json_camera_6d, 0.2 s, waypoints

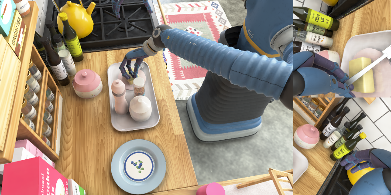R -51 -356 922, -1 55 84, -99 13 -9, 116, tips 15 -27 139, 23 111 142, 6 111 142, -11 111 137. L -55 -94 974, -14 80 58, 94 29 -18, 9, tips 12 -30 144, 22 -46 140, 6 -62 142, -10 -62 137. Camera 1730, 1 -55 -83
{"right": {"position": [-0.051, -0.356, 0.922], "rotation": [0.158, 0.826, -0.542, -0.987, 0.129, -0.092], "gripper": 0.116, "thumb": [0.015, -0.027, 0.139], "index": [0.023, 0.111, 0.142], "middle": [0.006, 0.111, 0.142], "ring": [-0.011, 0.111, 0.137]}, "left": {"position": [-0.055, -0.094, 0.974], "rotation": [0.309, -0.519, 0.797, 0.941, 0.288, -0.177], "gripper": 0.009, "thumb": [0.012, -0.030, 0.144], "index": [0.022, -0.046, 0.140], "middle": [0.006, -0.062, 0.142], "ring": [-0.010, -0.062, 0.137]}}

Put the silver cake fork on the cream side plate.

{"right": {"position": [-0.051, -0.356, 0.922], "rotation": [0.157, 0.825, -0.542, -0.988, 0.127, -0.092], "gripper": 0.116, "thumb": [0.015, -0.027, 0.139], "index": [0.023, 0.111, 0.142], "middle": [0.006, 0.111, 0.142], "ring": [-0.011, 0.111, 0.137]}, "left": {"position": [-0.056, -0.106, 0.982], "rotation": [0.305, -0.495, 0.814, 0.941, 0.286, -0.178], "gripper": 0.008, "thumb": [0.012, -0.029, 0.144], "index": [0.021, -0.046, 0.140], "middle": [0.006, -0.062, 0.142], "ring": [-0.010, -0.062, 0.137]}}
